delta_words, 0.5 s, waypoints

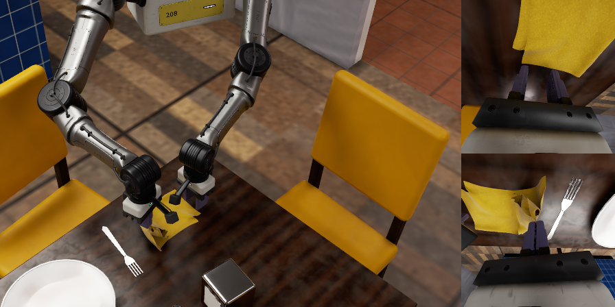R -150 1255 981, 0 100 -1, -48 -1 -88, 1. L -22 1322 1116, 0 100 0, -74 0 67, 35. Base. Camera 2103, 4 71 70, 100 -6 0

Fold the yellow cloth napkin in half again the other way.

R right 0 close 1 L left 4 down 19 away 1 tipaway 0
